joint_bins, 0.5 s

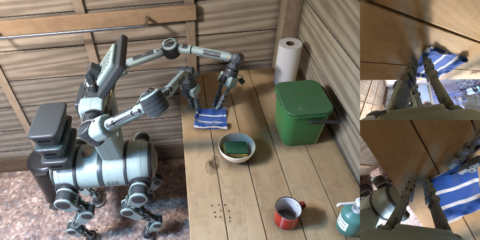R joints 127 17 -115 101 -61 59 26, 510 59 865, 14 22 -97, 73 -68 -5, 20. L joints 103 12 -106 43 -44 104 -116, 619 50 864, -42 -28 -87, 52 -86 2, 17. Torso joints 234. Camera 454 -1218 1935, -1 74 -67, 100 -4 -7

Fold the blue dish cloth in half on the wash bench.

128 128 128 128 128 128 128 44 124 117 128 105 126 136 119 39 128
